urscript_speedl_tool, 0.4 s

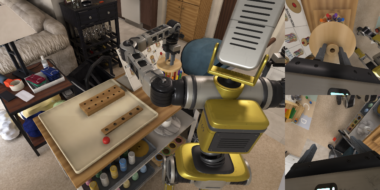R 664 564 761, 0 100 0, -100 0 3, 110. L 162 607 973, 0 100 -1, 47 -1 -88, 39. Base. Camera 858, 0 67 74, 100 0 0

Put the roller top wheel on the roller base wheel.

speedl(in_tool([0.000, 0.000, 0.000, 0.00, 0.00, 0.00]), a=5) # right
rq_move(0) # right
speedl(in_tool([0.078, -0.015, 0.021, 0.01, 0.00, 0.01]), a=5) # left
rq_move(255) # left
set_base([0.000, 0.000, 0.000])
